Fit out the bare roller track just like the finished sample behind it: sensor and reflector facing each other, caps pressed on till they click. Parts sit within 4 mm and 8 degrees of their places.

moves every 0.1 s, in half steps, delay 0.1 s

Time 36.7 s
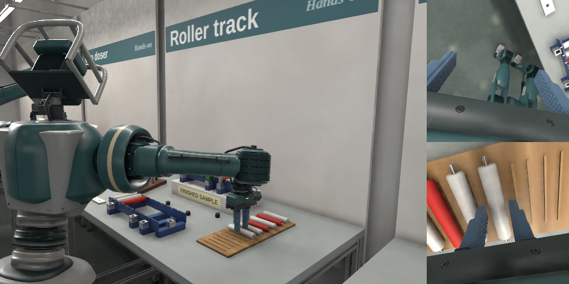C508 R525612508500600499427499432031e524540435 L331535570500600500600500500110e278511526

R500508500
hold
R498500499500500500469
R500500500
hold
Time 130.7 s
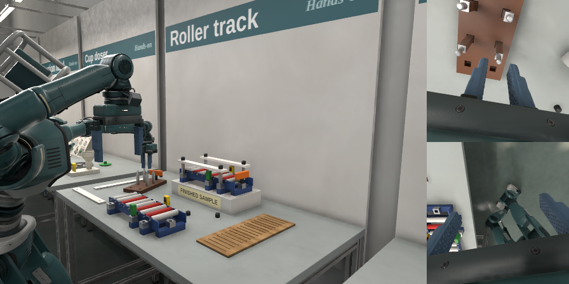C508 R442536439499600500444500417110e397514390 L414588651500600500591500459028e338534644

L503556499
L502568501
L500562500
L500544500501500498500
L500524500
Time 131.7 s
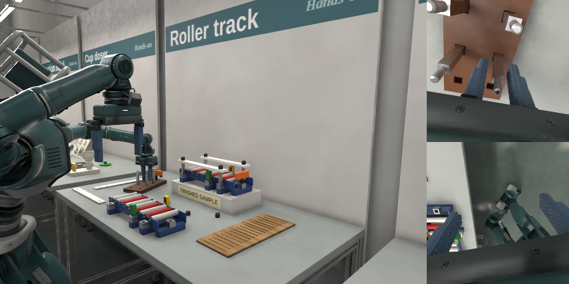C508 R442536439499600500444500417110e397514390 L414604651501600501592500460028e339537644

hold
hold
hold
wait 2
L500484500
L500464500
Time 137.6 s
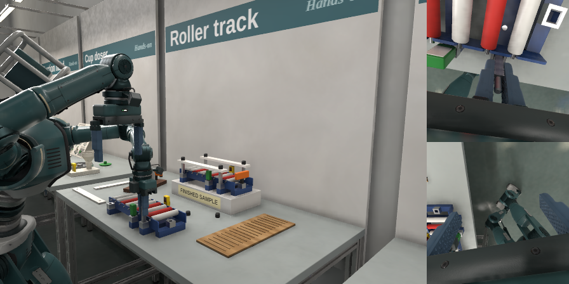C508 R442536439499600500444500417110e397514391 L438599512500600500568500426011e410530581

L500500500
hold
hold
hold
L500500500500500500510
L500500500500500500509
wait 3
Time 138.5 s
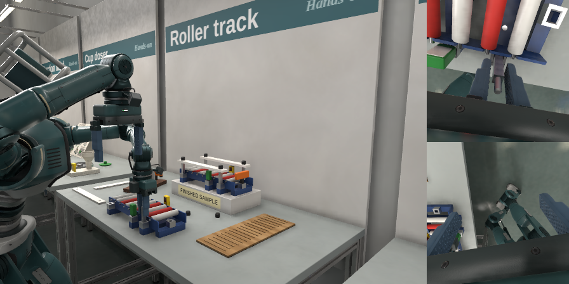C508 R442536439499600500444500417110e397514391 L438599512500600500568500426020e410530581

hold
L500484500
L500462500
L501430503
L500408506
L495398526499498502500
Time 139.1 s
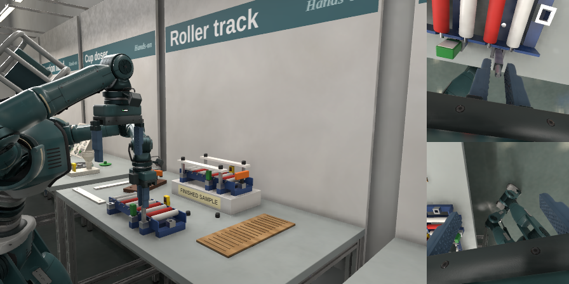C508 R442536439499600500444500417110e397514391 L438586513501600500568500426020e409524582

L487406548499496502508
L479430575500492500500
L473456594500492500500
L470482606500492500500
L472498609500492500500e447498594
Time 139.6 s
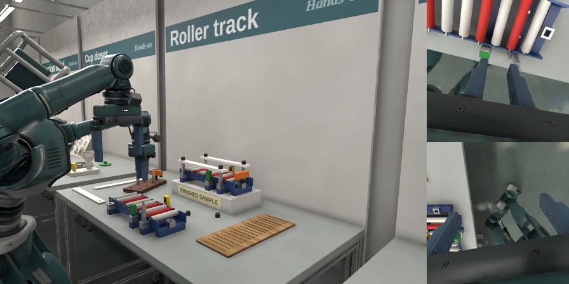C508 R442536439499600500444500417110e397514391 L434571530501600500571499430028e403517596

L471508611501490503500
L469512610501490503500
L469514610502490501500
L469514610500492500500
L469514610500492500500
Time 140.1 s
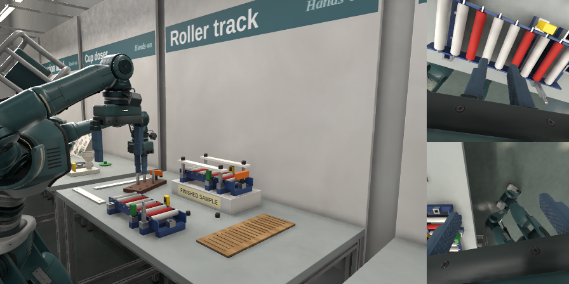C508 R442536439499600500444500417110e397514390 L427573559501600500577499436028e387519620

L469514610501490503500e416516561
L469512610501490503500
L470510608502492501500
L469512610502492501500
L469514610500490500500
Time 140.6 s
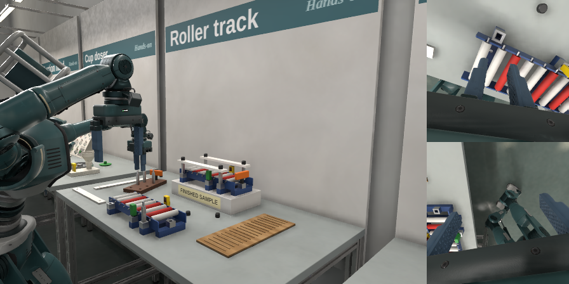C508 R442536439499600500444500417110e397514391 L418576590500600500582500443028e360526639

L470512608500490500500
L469512610502490501500
L467512609502492501500
L467512609500492500500
L467512609500490500500
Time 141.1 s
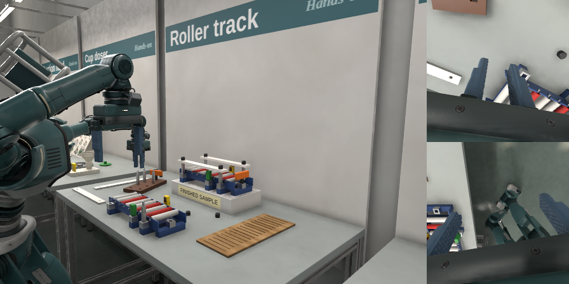C508 R442536439499600500444500417110e397514391 L411579616501600500586499449028e343532643

L468512607502490501500
L468514607502492501500
L468514607502492501500
L468514606500490500500
L471518598502492501500
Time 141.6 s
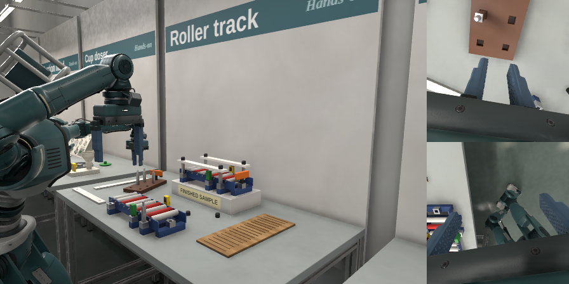C508 R442536439499600500444500417110e397514391 L403583647501600499590499457028e327537643

L480524567502494501500
L490526535
L496518511
hold
hold
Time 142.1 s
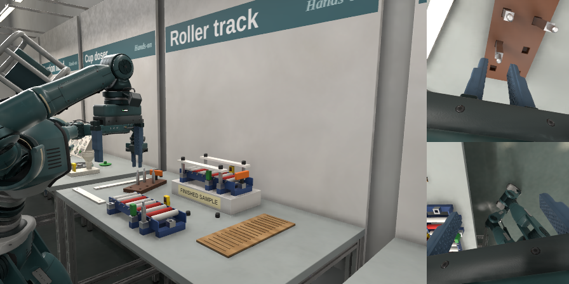C508 R442536439499600500444500417110e397514391 L400587657500600500591500459028e325538643

hold
L504514501
L504534501
L504558501
L502570501
L500562500
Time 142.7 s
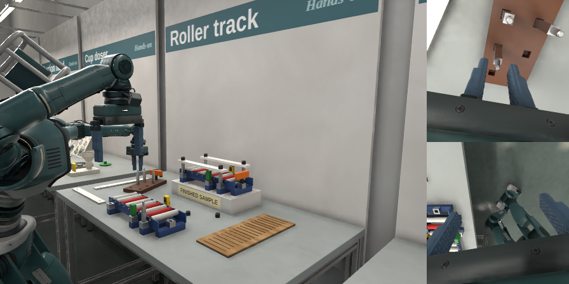C508 R442536439499600500444500417110e397514391 L401596657500600500591500460028e326538643

L500544500
L500524500
hold
hold
L501498498501500498472
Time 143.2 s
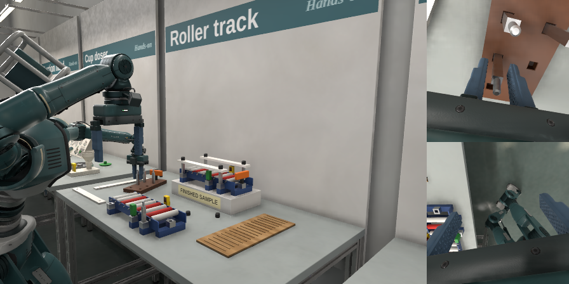C508 R442536439499600500444500417110e397514391 L401604657500600500591500460028e327539643

hold
L500500500500500500500
hold
hold
hold
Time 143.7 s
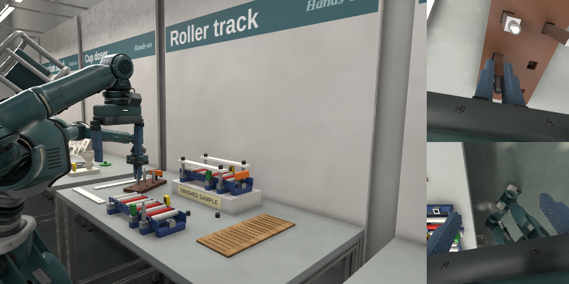C508 R442536439499600500444500417110e397514391 L401604657501600500591499460012e326539643

hold
L500500500
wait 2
L500484500
L500462500
L502430494
L507410486
L520408463500504500500
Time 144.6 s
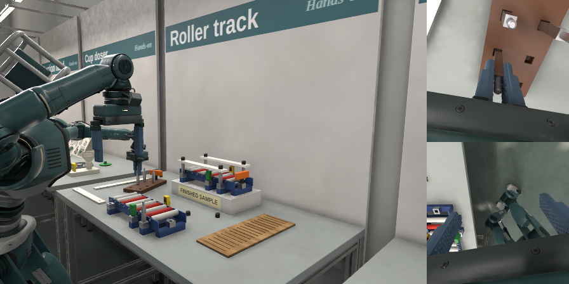C508 R442536439499600500444500417110e397514391 L401596656501600500591499460011e326538643

L535422438497506501500
L549448418499508502500
L555470407499510502500
L557486401500510500500
L557496399498510499500e563482495
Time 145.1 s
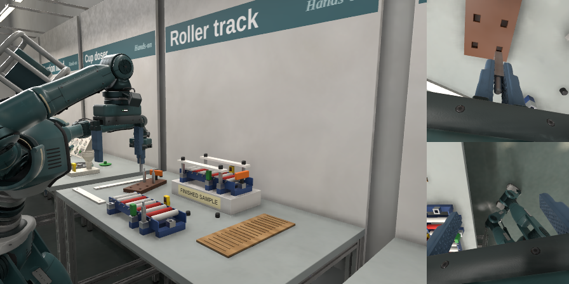C508 R442536439499600500444500417110e397514391 L411579637500600500589500454011e338535644

L557500399498510499500e571480492
L559498400500510500500e574486488
L557498399500510500500
L558498398498510499500
L558498398498510499500
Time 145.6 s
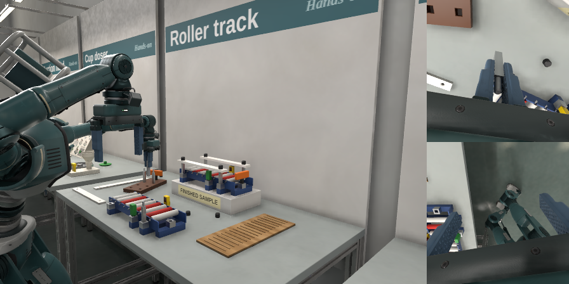C508 R442536439499600500444500417110e397514391 L424578613500600500585500447011e354532641

L557500399500510500500
L557500399500510500500
L557498399499510497500e584486449
L557498401499510497500
L557496401500510500500
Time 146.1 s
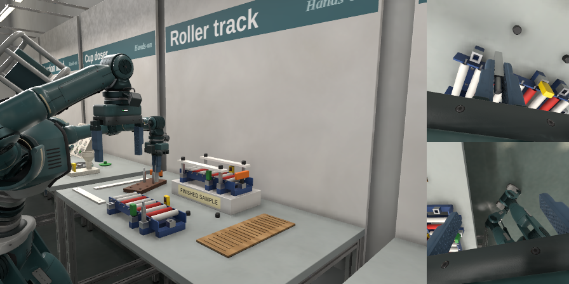C508 R442536439499600500444500417110e397514391 L439578587500600500579500439011e377530630

L557498399500510500500
L558498398500510500500
L557498399499510497500
L559500400499510497500
L559506402499510497500
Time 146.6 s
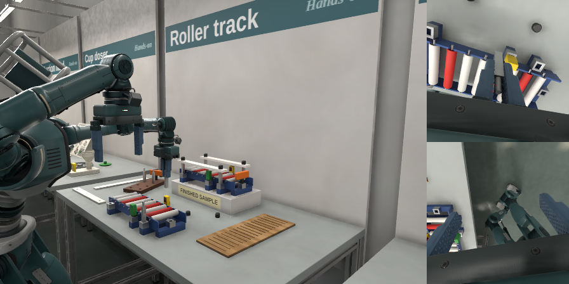C508 R442536439499600500444500417110e397514391 L453577560499600500574500432011e397528611

L555516405500510500500
L545542423500508500500
L532566446501506498500
L518568474
L506550494
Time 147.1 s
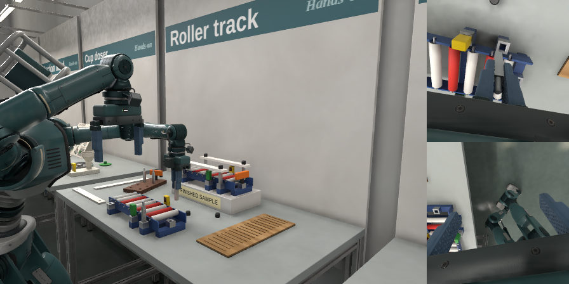C508 R442536439499600500444500417110e397514391 L466587537499600500568500427011e409534587

L501526503
L499508502
hold
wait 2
L500504500
L500508500
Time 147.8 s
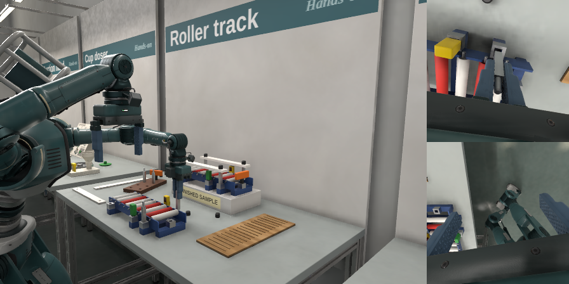C508 R442536439499600500444500417110e397514391 L466592537500600500568500427011e409536587

L500512500
L500510500
L500510500
L500510500
L500512500
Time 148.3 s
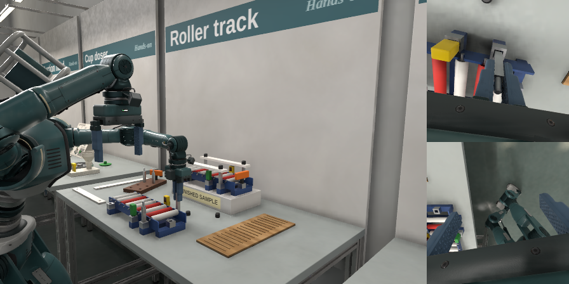C508 R442536439499600500444500417110e397514391 L466595537500600500568500427011e409538587

L500512500
L500512500
L500510500
L500510500
L500510500
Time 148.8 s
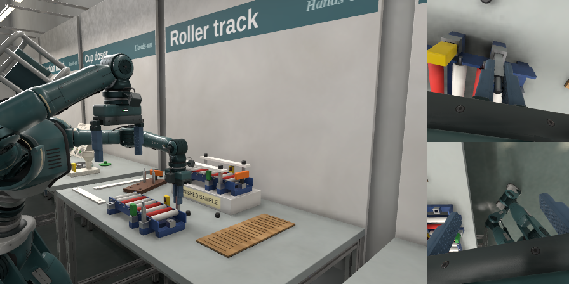C508 R442536439499600500444500417110e397514391 L466598537500600499568500427011e409539587

L500510500
L500510500
hold
hold
hold
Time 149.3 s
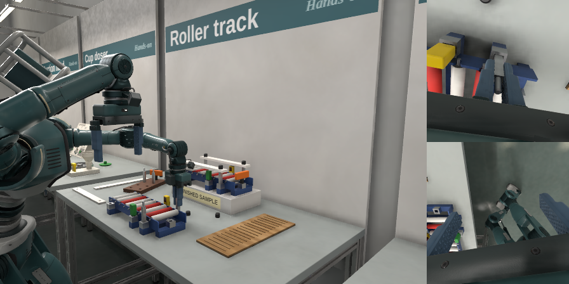C508 R442536439499600500444500417110e397514391 L466599537500600500568500427011e409540587

L502500501
hold
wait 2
L500502500500500500510
L500502500500500500509
hold
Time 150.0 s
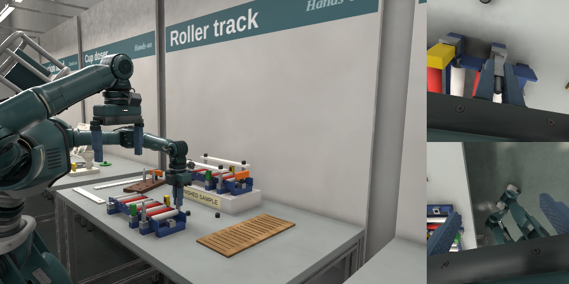C508 R442536439499600500444500417110e397514391 L466599537500600499568500427014e409540587

hold
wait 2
L500482500
L499462502
L499430502
L498410506
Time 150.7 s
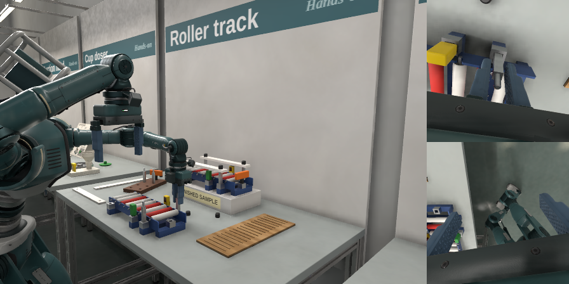C508 R442536439499600500444500417110e397514391 L466594538500600500568500427020e409536587

L492398523500498500500
L481406546500496500508
L474428573500494500500
L467456592499492502500
L461480603499490502500
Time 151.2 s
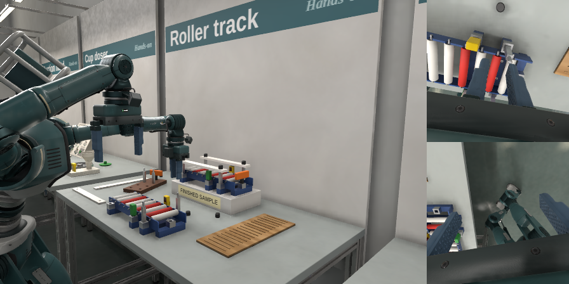C508 R442536439499600500444500417110e397514391 L462572549501600500570499429028e403526600

L460496607500490500500
L460506607500490500500
L460510607499490502500
L458512606501490503500
L460510607502490501500
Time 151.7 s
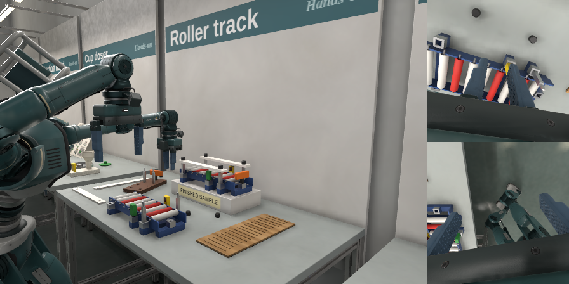C508 R442536439499600500444500417110e397514391 L452572577501600499576499436028e388528621

L460510607502490501500
L460510607500490500500e430502552
L460512607500490500500e433506546
L460510607500490500500e433506540
L458510606501490503500e435510534
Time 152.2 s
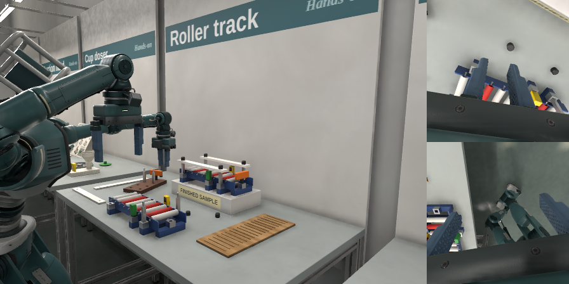C508 R442536439499600500444500417110e397514391 L443574602501600499581499442028e374530633

L460510607502490501500
L460510607500490500500
L458512606500490500500
L458510606500490500500
L458510606502490501500
